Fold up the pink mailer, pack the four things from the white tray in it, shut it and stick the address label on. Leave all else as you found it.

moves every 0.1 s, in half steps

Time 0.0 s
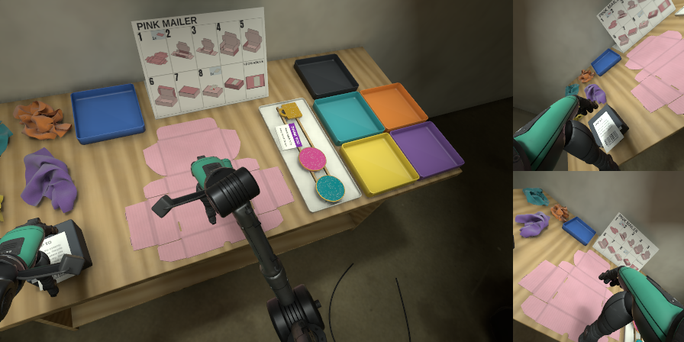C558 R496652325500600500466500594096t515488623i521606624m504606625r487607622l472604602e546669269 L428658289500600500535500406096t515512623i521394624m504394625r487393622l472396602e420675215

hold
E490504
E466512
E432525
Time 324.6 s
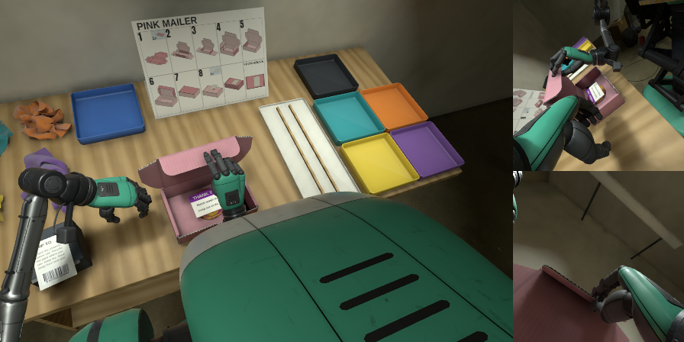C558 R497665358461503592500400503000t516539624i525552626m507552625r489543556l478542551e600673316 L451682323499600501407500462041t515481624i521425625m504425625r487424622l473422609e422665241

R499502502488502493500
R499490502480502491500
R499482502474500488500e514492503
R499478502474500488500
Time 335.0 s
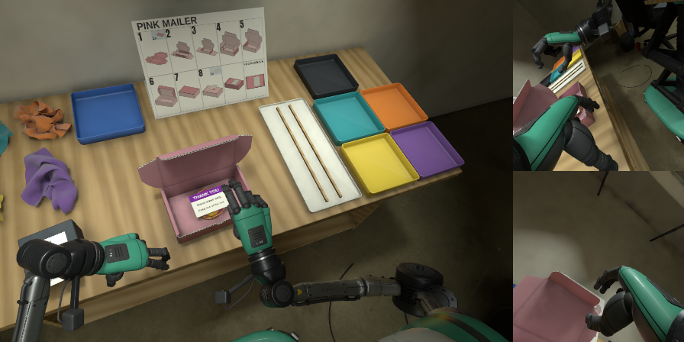C558 R511658327464545582484411542043t515518624i524575625m506576625r490540566l479539560e616671283 L463681291502600499410501456093t515506624i524400625m506397625r490459566l479461560e435665207

R541492549470492502500t500504500i500496500m500496500 L488474545492466486500t500485501i500514501m500512500
R540492547470492502500t500500501i500500501m500500501 L488474545492466486500t500487500i500512500m500512500
R538492546471492502500t500507500i500497500m500497500r500500499l500500499 L486474544492466486500t500487500i500512500m500512500
R538492546472492500500t500501500i500498500m500498500r500500501l500500499e550446514 L484476543492466486500t500486500i500511500m500512500
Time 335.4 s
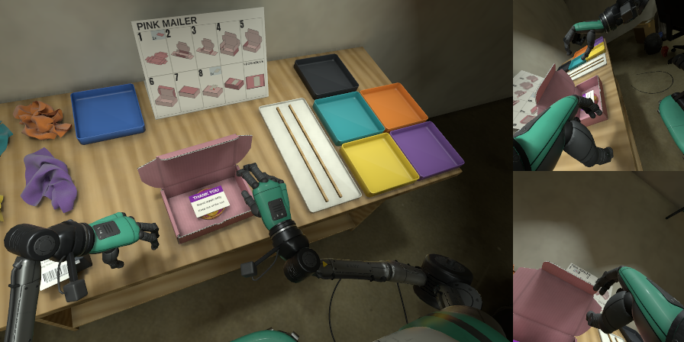C558 R519658337459560568482421559035t515522624i524572625m506573625r490540565l479539559e627663286 L461675300513599495423506436058t515489624i524417625m506413625r490459566l479461560e436664214

R538492546472492500500t500505499i500496499m500496499r500500501 L485476541493466489500t500487500i500512500m500512500
R540492547470492500500t499499500i500499500m500499500l500500501 L487476542493466489500i500505500m500512500
R540494547470492502500i500501500 L487476542492466486500t500498500i500506500m500505500
R540494547470492502500i500501500 L487476542492466486500t500498500m500505500
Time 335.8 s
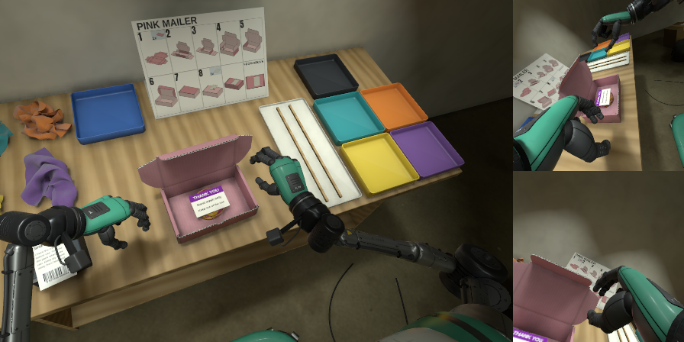C558 R526657346455573552479435573034t515522624i524571625m506571625r490540567l479539560e636651288 L458671309523597493442508419038t515479624i524426626m506425625r490459566l479461560e436663219

R540496547470492502500 L487476542494466487500m500502500r500500499l500500499
R540494547472492500500 L487478542493464489500t501489498i499506499m500506499r500500497l500500498
R540494547472492500500 L485476539492464486500t500499500i500502500m500501500r500501500l500500499
R538494548470494502500 L487476540492466486500t500502500i500499500m500501500r500500501
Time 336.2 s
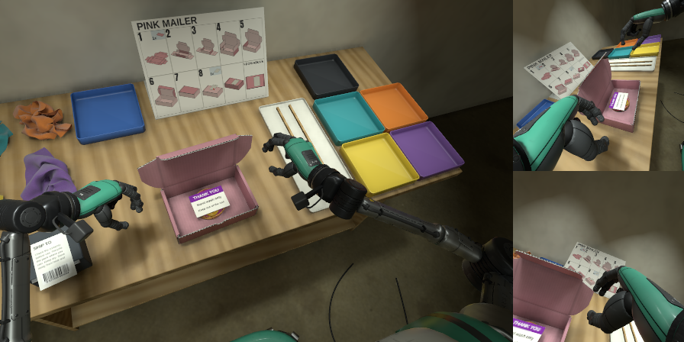C558 R534656355452581534474451583034t515522624i524571625m506571625r490540567l479539560e643641288 L456666317534594495464508407029t516474624i524431625m506429625r490460565l479461559e437662224

R524496549470494502500 L487480542494466487500l500500501
R507500551470492502500 L488486545493466489500
R492504550470492502500 L488490545492466488500
R488506551470492500500 L487490546492466486500
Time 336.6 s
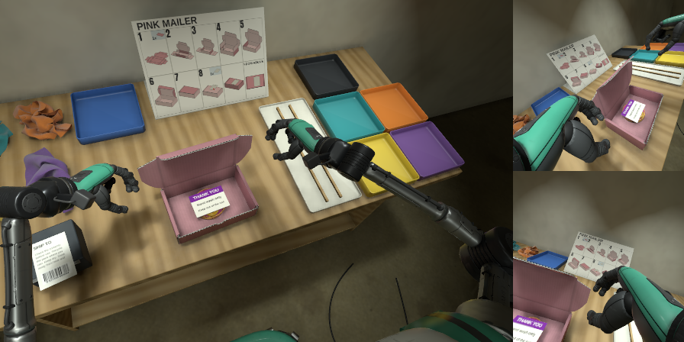C558 R535657365450586513470469590034t515522624i524571625m506571625r490540567l479539560e640637292 L453663327543590499488504401034t515478624i524428625m506429625r490460566l478461560e438661230

R488506551472492500500 L488492545494466487500
R488506551471492502500e454496538 L488492545494466487500
R488506551471494502500 L488492545492466488500
R486504550472494500500 L488492545492464488500
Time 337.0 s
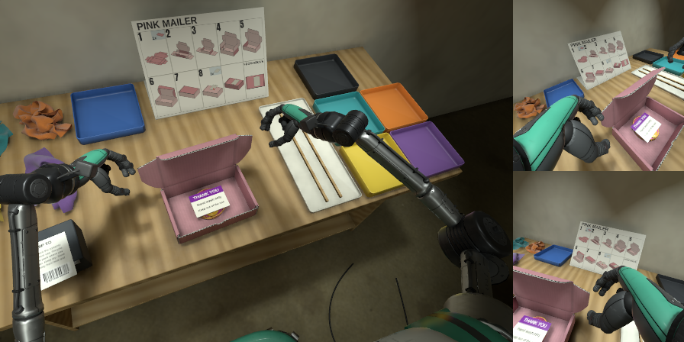C558 R533658374449586492465488593034t515522624i524571625m506571625r490540567l479539560e631637300 L451661336551586505512498401034t515478624i524428625m506429625r490460566l478461560e440659235

R486504550472492500500 L488490545494464487500
R486506550471492502500 L490494543494466487500
R479518539471492502500 L498508540494466487500
R473528526474494501500 L507522534493468489500
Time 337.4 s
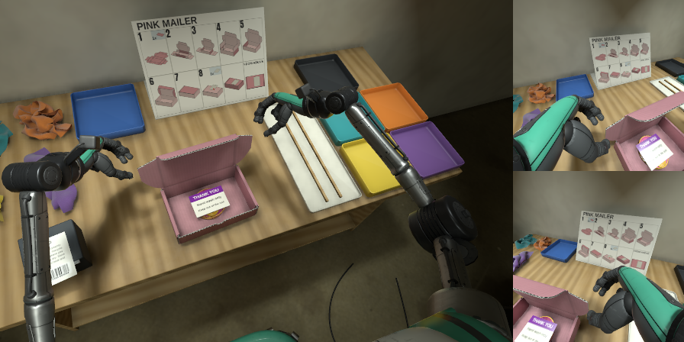C558 R529661382450582472459507591034t515522624i524571625m506571625r490540567l479539560e616636307 L450662345556581514536491407034t515478624i524428625m506429625r490460566l478461560e443658240

R481522512483496500500 L507520522494478493500
R492508504
L503500499
hold
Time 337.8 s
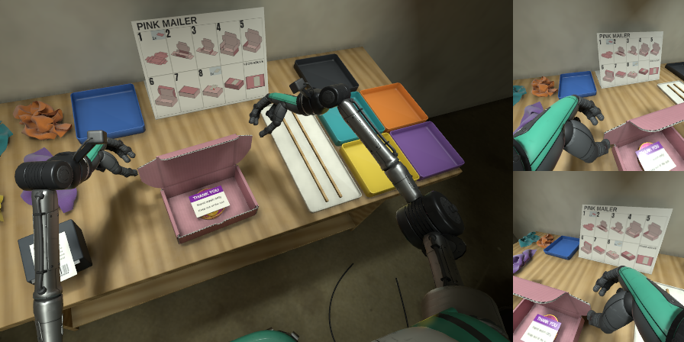C558 R527662383450580467458511590034t515522624i524571625m506571625r490540567l479539560e610636309 L451663347557581516542489410034t515478624i524428625m506429625r490460566l478461560e444659241

L501500498
hold
R496506499t500505500i500496500m500496500 L502504501t500495500i500505500m500504500
R491514495 L506512502502500501500t500491499i499505499m500504499r500500499l501500499
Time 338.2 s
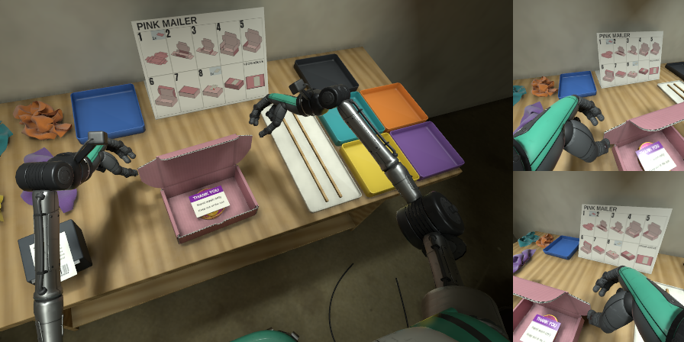C558 R527663383450580467458511590030t515524624i524569625m506569625r490540567l479539560e610636309 L451664348557581516542489410029t515475624i524431625m506431625r490460566l478461560e444659241

R486520491502500501500 L511520504t500499500i500502500m500501500r500501500l501500500
R483522489t501506499i500498500m500497499r500500499l500500499 L511522504502500501500t500497500i500502500m500502500r500501500
R483524489502500501500t500501500m500499500 L511522506502500501500t501488497i499507499m500507498r500500498l500500498
R483526489502500501500t500503500i500499500m500498500 L511522506t500498500i500501500m500501500r500499500l499500500
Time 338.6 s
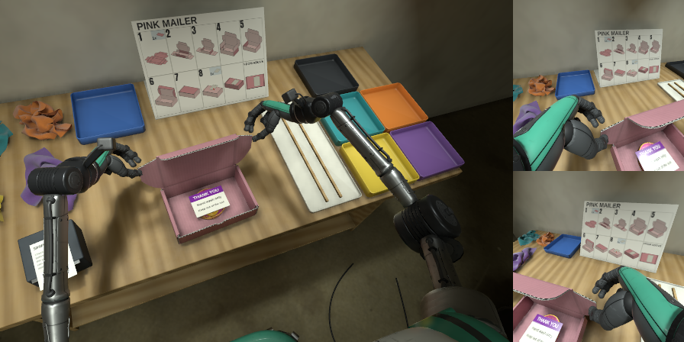C558 R523668381450580468458510590022t515529624i524566625m506566625r490540566l478539559e610639309 L453668349556581517542491410015t516466623i523436625m506436624r490460565l479461558e446661240

R483524489t500498501m500501501 L513522505502500501500t500504501l500500501
R483524489502500501500 L514522503504500501500r500500501
R486518491i500501500m500501500 L510516502
hold
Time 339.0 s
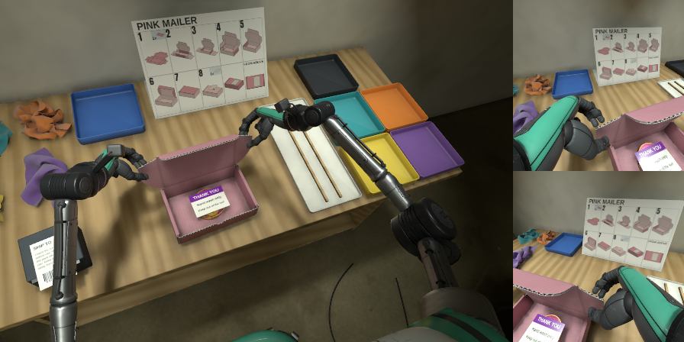C558 R520672379449580469458509590024t515528625i524567625m506567625r490540566l478539559e609641308 L455672349556581519542492409025t515473624i524433625m506433625r490460566l479461560e447663239

Rt500499500
L500500500
hold
Rt500506499i500496500m500495500 Lt500494500i500504500m500504500
hold
Rt500505500i500496500m500495500 Li500505500m500504500
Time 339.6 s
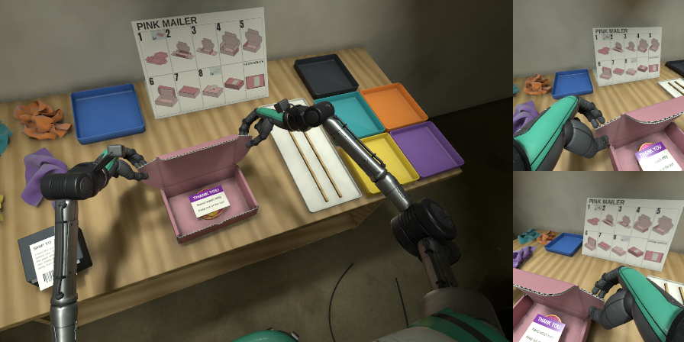C558 R520672379449580469458509590017t515531624i524564625m506563625r490540566l478539559e609641308 L455673350556581519542492409018t515469624i524436625m506436625r490460566l479461560e447664239

Rt500503500i500496500m500495500 Lt500496500i500505500m500504500
Rt500503500i500496500m500495500 Lt500496500i500505500m500504500
Rt500504500i500496500m500495500 Lt499496500i500505500m500504500
Ri500496500m500495500 Lt499496500i500505500m500504500
